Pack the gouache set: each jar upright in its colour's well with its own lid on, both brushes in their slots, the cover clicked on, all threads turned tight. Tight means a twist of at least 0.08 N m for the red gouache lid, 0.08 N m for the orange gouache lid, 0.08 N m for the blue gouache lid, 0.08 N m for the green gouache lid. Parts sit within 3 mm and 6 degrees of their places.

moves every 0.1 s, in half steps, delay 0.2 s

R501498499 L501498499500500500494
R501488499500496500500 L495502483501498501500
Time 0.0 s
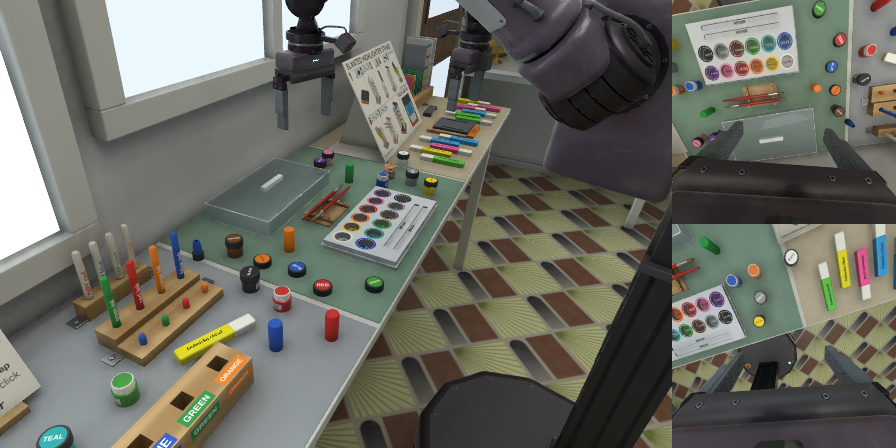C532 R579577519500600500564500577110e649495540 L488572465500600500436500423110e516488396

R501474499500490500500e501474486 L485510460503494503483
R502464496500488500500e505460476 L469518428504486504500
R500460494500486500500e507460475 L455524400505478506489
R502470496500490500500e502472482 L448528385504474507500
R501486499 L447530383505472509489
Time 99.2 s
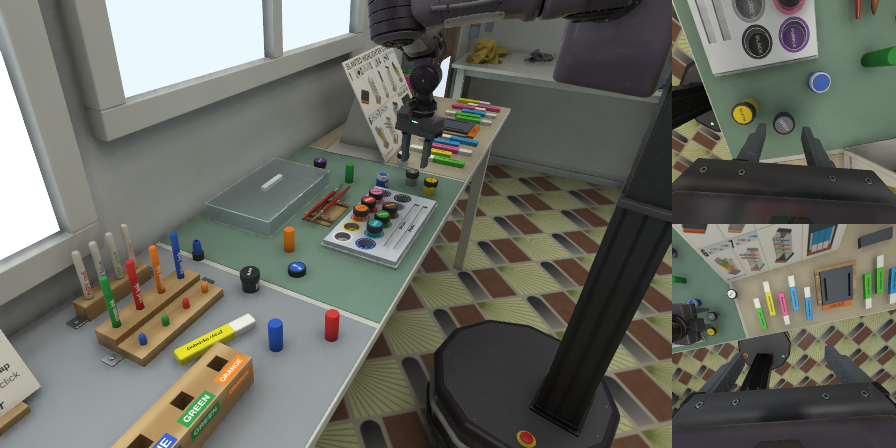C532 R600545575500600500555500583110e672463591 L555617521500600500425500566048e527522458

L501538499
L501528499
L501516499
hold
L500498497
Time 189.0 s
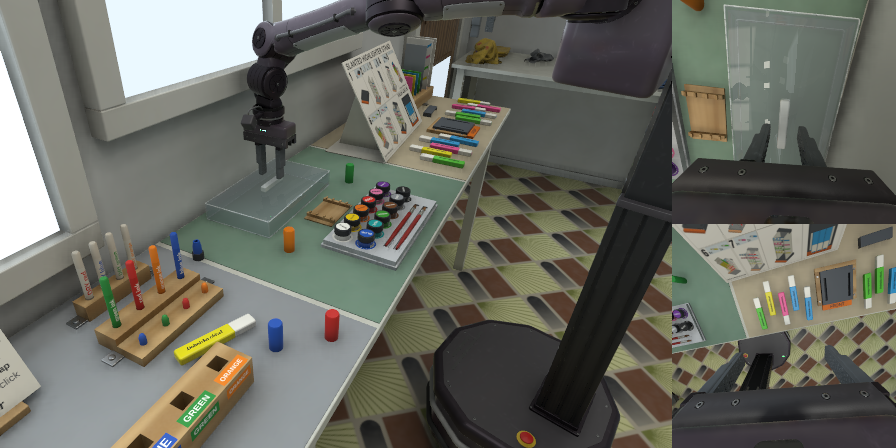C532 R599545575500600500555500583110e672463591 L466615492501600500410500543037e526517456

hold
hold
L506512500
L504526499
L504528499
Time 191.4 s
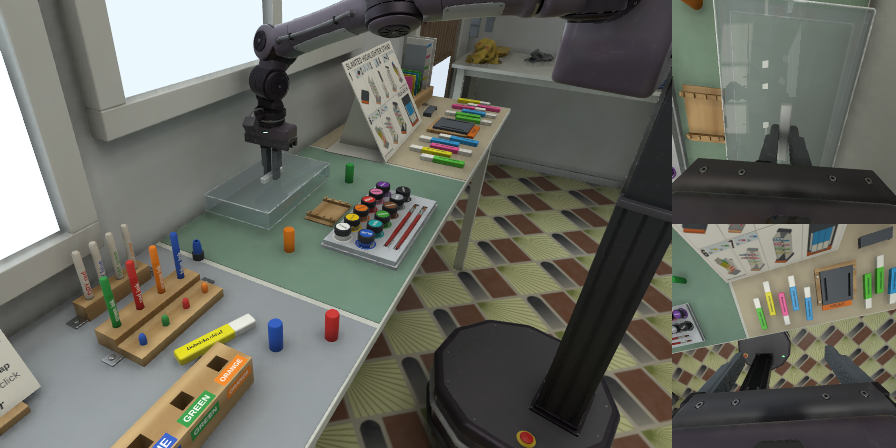C532 R599545575500600500555500583110e672463591 L467614492499600500410500543013e525517454

L589466464
L602484461
L608492461500502497500
L609498462
L611500461
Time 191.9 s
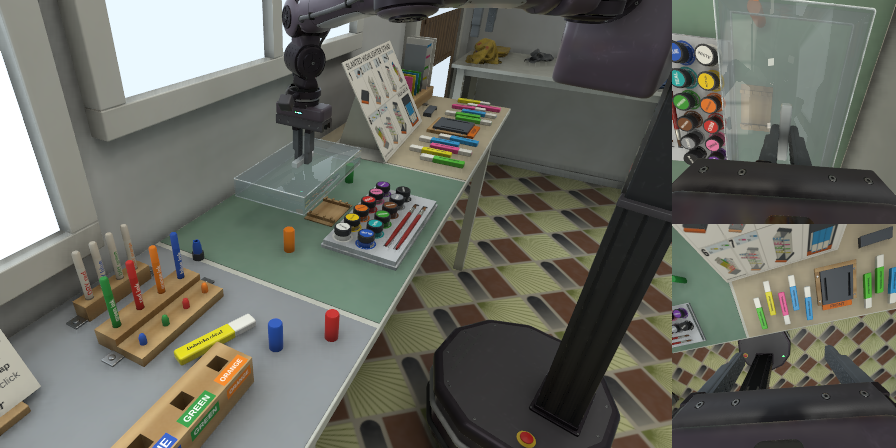C532 R600545575500600500555500583110e672463591 L488602483499600500410499543013e526508426

L612498460499502499500e525496439
L612500460e528498445
L609504462500502500500e528502450
L606510462
L576522474500502497500
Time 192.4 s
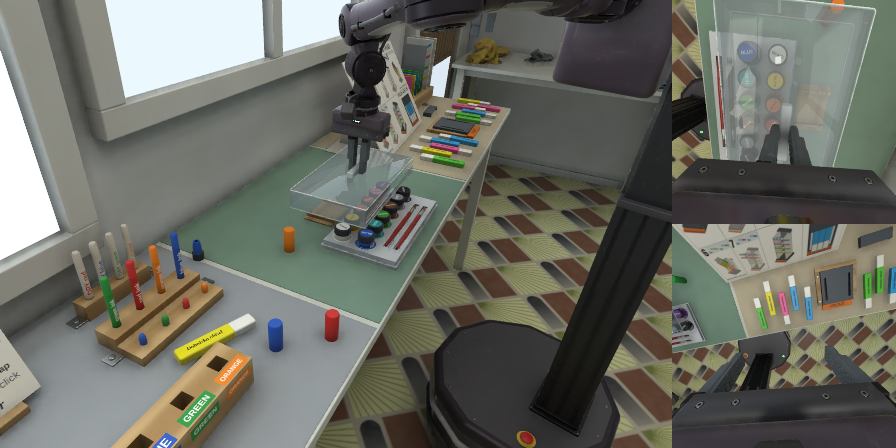C532 R600545575500600500555500583110e672463591 L518602472499600500410499544013e534508406

L542534486
L514528495
hold
hold
hold
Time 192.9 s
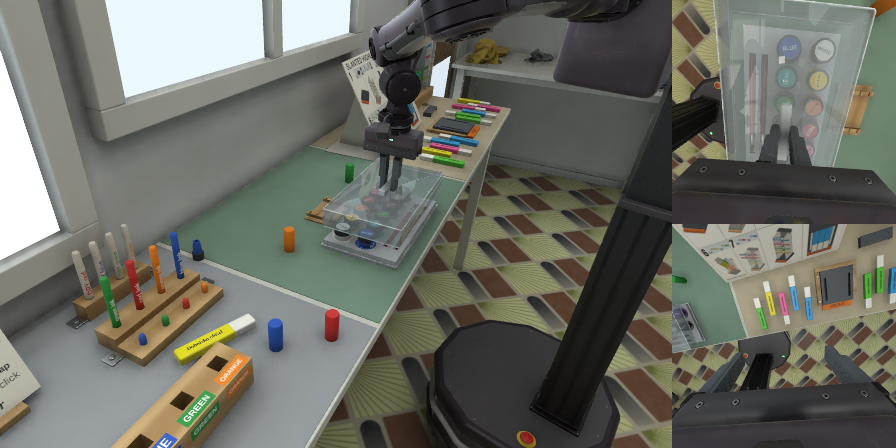C532 R599545575500600500555500583110e672463591 L532608467501600500411501545013e538510400

hold
L503498500
hold
L500500503
hold
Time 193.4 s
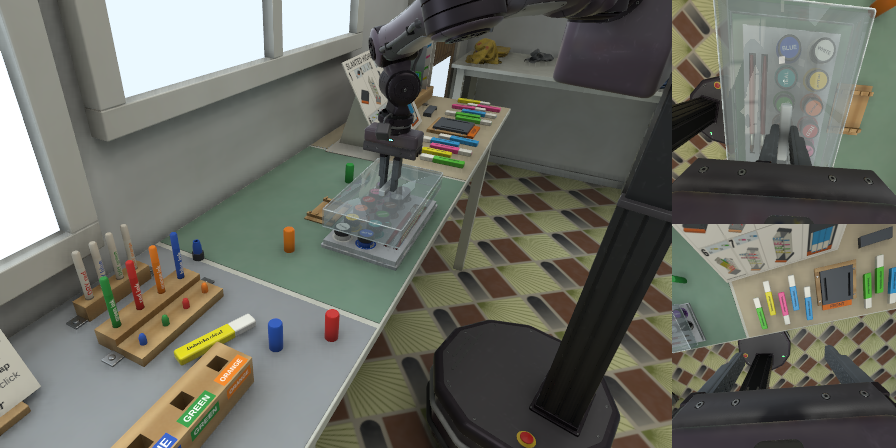C532 R600545575500600500555500583110e672463591 L532608467500600500411500545013e538510400

hold
hold
L503516497
L503534497
L503540497
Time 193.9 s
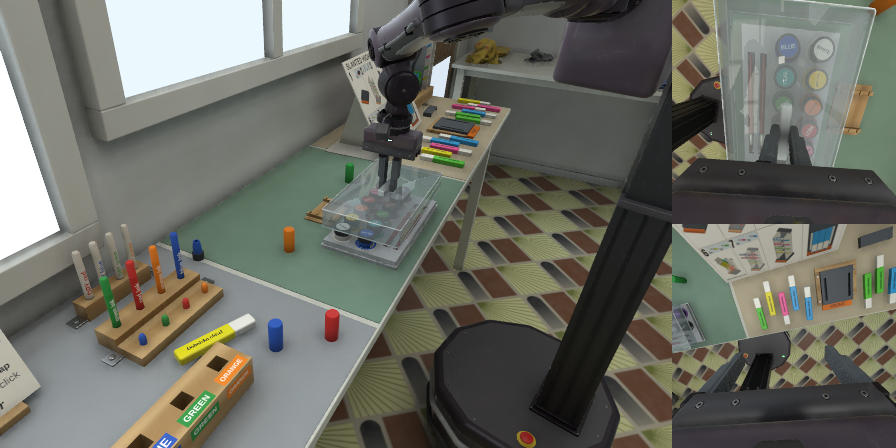C532 R600545575500600500555500583110e672463591 L532609468500600500411500545013e538510400

L501536499
L503526500
L503514500
hold
L503502497500500500500
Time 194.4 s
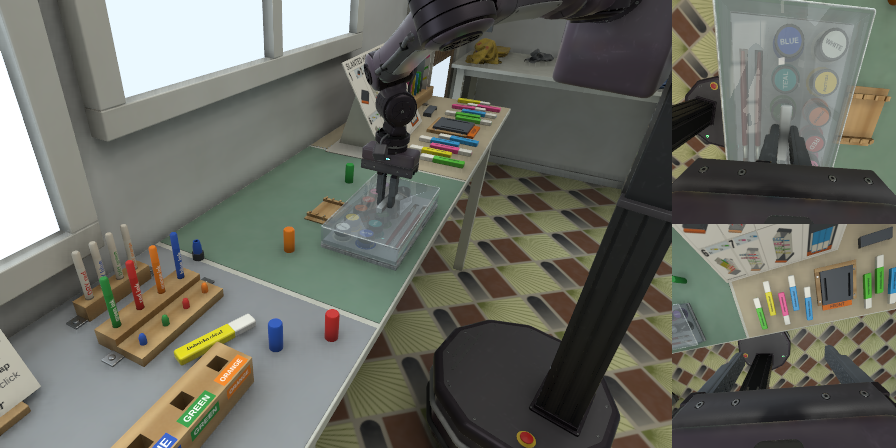C532 R599545575500600500555500583110e672463591 L532619467500600500411500545013e536512403

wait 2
L501508499
L501516499
L501524499
L501530499
L501530499
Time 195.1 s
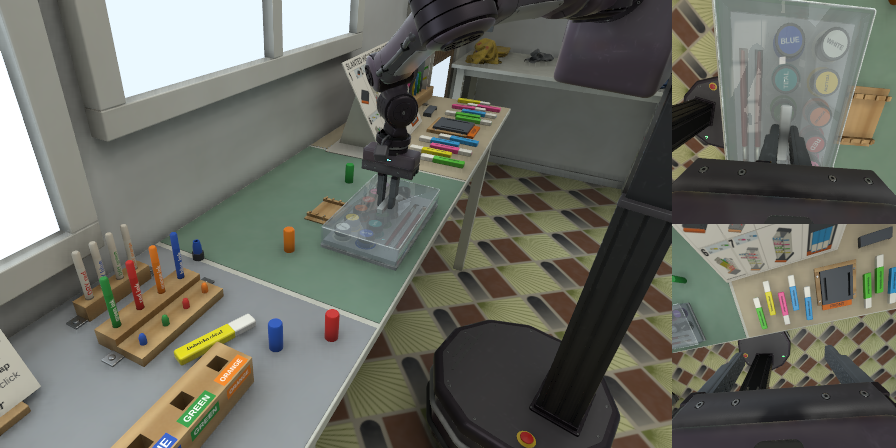C532 R600545575500600500555500583110e672463591 L532619467500600500411500545013e536513403

hold
hold
L503520497
L503510497
L503498497
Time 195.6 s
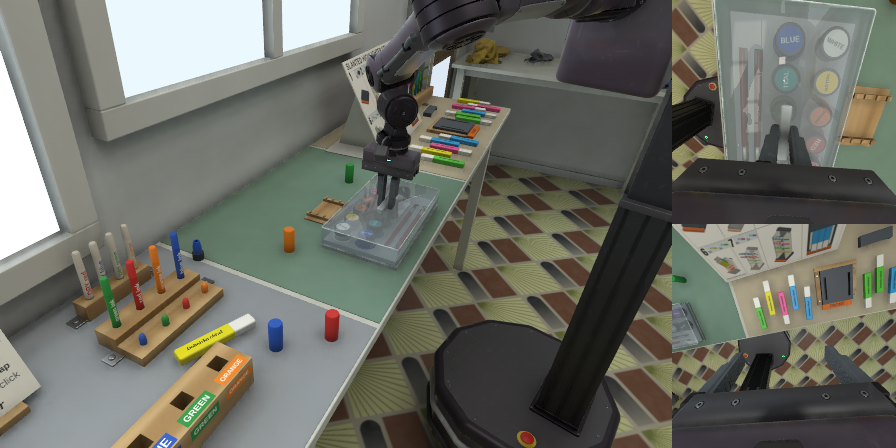C532 R600545575500600500555500583110e671463591 L532619467500600500411500545013e536513404

L501490499
L501488499
hold
hold
hold
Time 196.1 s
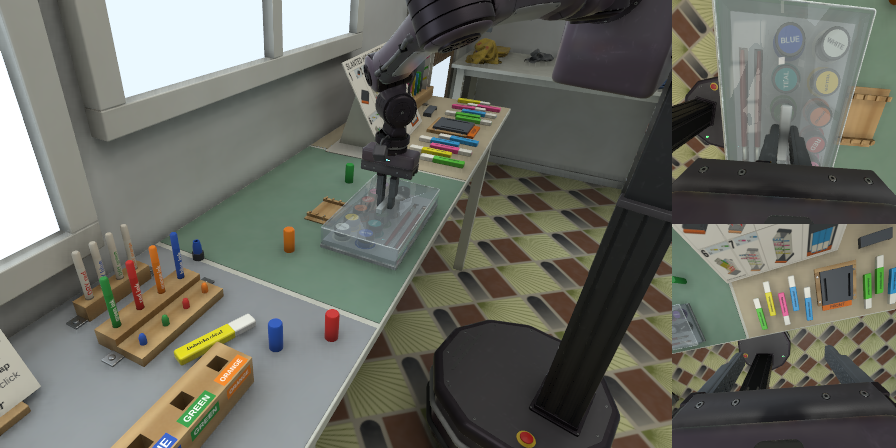C532 R599545575500600500555500583110e672463591 L531619467501600500411501545013e536513403

hold
hold
L503496500
L503500500501500501519
L503500500
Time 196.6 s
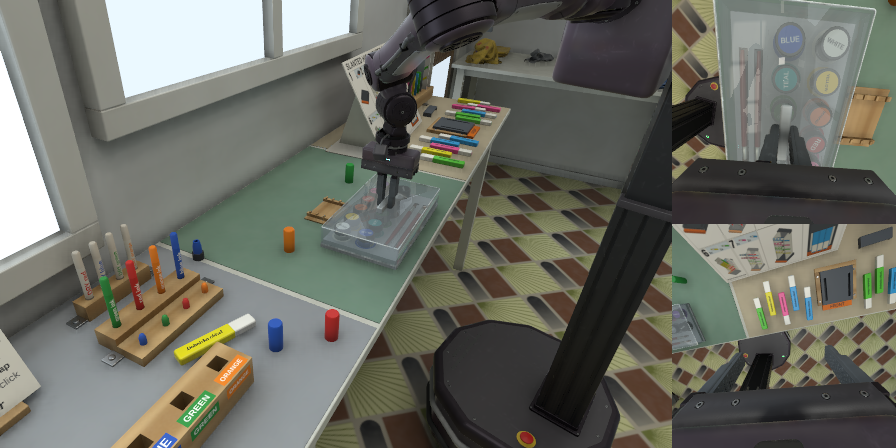C532 R599545575500600500555500583110e672463591 L532619467500600500411501545013e536512403

hold
hold
hold
hold
L503496500
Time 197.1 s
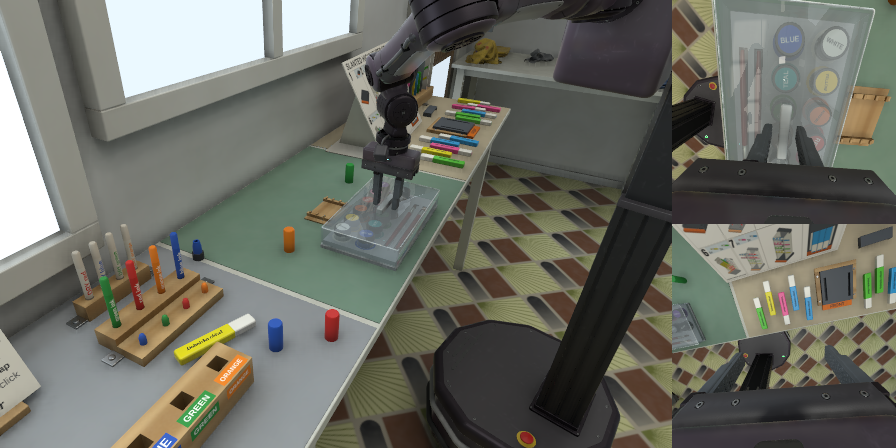C532 R600545575500600500555500583110e672463591 L532619467500600500411500545032e536513403

L504480499
L503460500
L501440499
L503426500
L503420500
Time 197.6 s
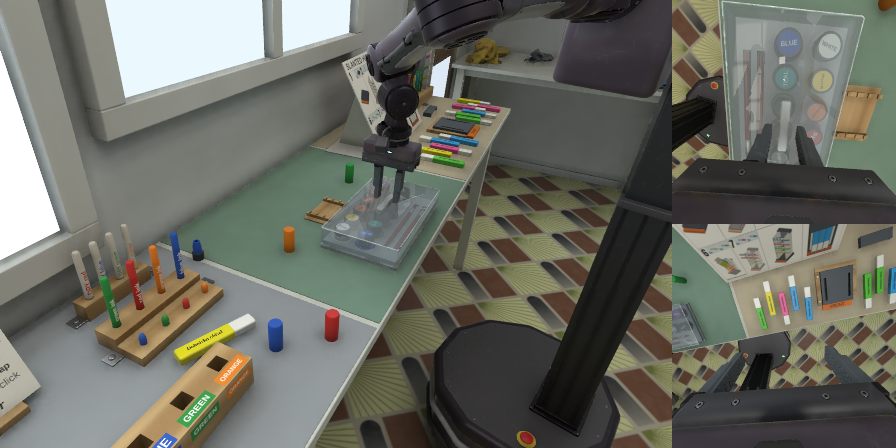C532 R599545575500600500555500583110e672463591 L532613467500600500411500545032e537511401

L503422500
L501436499
L501454499
L503474500
hold
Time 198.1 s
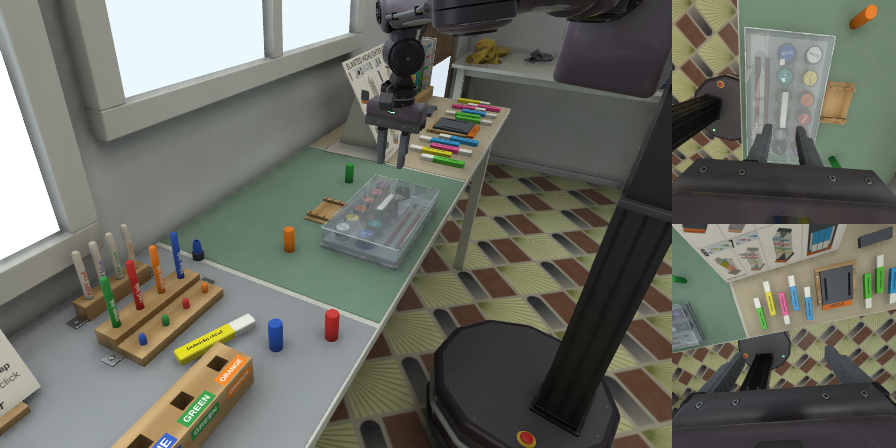C532 R600545575500600500555500583110e672463591 L532593467500600501411500545032e541508396

hold
hold
hold
hold
hold
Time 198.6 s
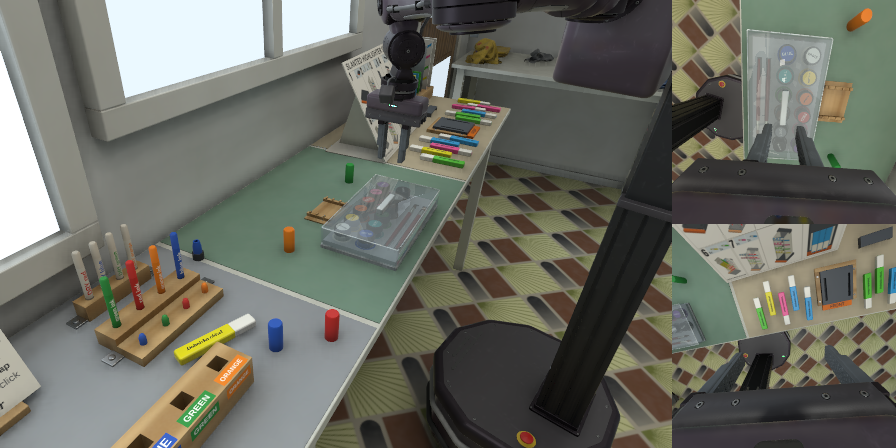C532 R599545575500600500555500583110e672463591 L532591467500600500411500545032e541507396

hold
hold
hold
L501498499
hold
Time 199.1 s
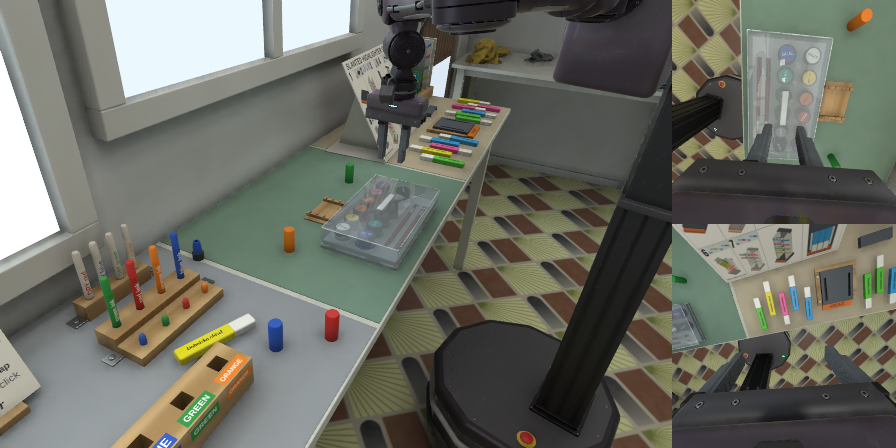C532 R600545575500600500555500583110e672463591 L532591467500600500411500545032e541507396

done
